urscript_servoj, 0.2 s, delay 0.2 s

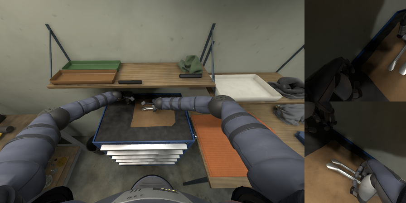R joints 72 12 -111 68 38 -45 89, 631 -13 987, 1 9 -100, 100 3 1, 1, tips 17 34 107, 19 56 108, 6 45 64, -10 42 58, -22 41 52. L joints 63 31 -88 63 49 -29 35, 699 180 1011, 11 -4 -99, -95 29 -12, 15, tips 17 -26 107, 17 -68 108, 7 -43 74, -10 -40 66, -21 -39 59. Torso joints 939. Base. Head 0 49. Camera 129 0 1648, 66 0 -75, 0 -100 0
servoj([1.2568, 0.2110, -1.9365, 1.1863, 0.6600, -0.7900, 1.5480]) # right
rq_move(252) # right
set_thumb([0.017, 0.034, 0.107]) # right
set_index([0.019, 0.056, 0.108]) # right
set_middle([0.006, 0.045, 0.064]) # right
set_ring([-0.010, 0.042, 0.058]) # right
set_little([-0.022, 0.041, 0.052]) # right
servoj([1.1077, 0.5387, -1.5443, 1.0930, 0.8612, -0.5020, 0.6153]) # left
rq_move(215) # left
set_thumb([0.017, -0.026, 0.107]) # left
set_index([0.017, -0.068, 0.108]) # left
set_middle([0.007, -0.043, 0.074]) # left
set_ring([-0.010, -0.040, 0.066]) # left
set_little([-0.021, -0.039, 0.059]) # left
set_torso([0.939])
set_base([0.000, 0.000, 0.0000])
set_head([0.0010, 0.8488])

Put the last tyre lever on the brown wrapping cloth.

servoj([1.2384, 0.1647, -1.9394, 1.0721, 0.7135, -0.7372, 1.4868]) # right
rq_move(255) # right
set_thumb([0.018, 0.038, 0.105]) # right
set_index([0.020, 0.051, 0.105]) # right
set_ring([-0.011, 0.042, 0.057]) # right
set_little([-0.021, 0.041, 0.052]) # right
servoj([1.1066, 0.5385, -1.5443, 1.0930, 0.8597, -0.5013, 0.6164]) # left
set_index([0.018, -0.068, 0.108]) # left
set_middle([0.007, -0.043, 0.075]) # left
set_ring([-0.010, -0.040, 0.065]) # left
set_base([0.000, 0.000, -0.0004])
set_head([0.0010, 0.8477])
